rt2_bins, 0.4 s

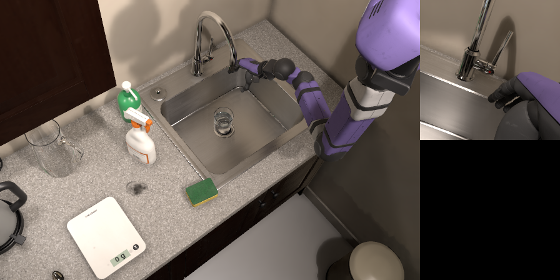R -198 -404 964, 19 -28 -94, -50 -85 15, 76, tips 15 2 122, 21 93 122, 4 93 123, -12 93 120, -28 93 103. Base. Camera 747 -87 2180, -47 -20 -86, -48 87 6

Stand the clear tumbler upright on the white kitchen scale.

0 176 128 77 168 156 160 0 128 124 128 128 132 127 128 132 128 128 130 128 128 131 126 128 128 128
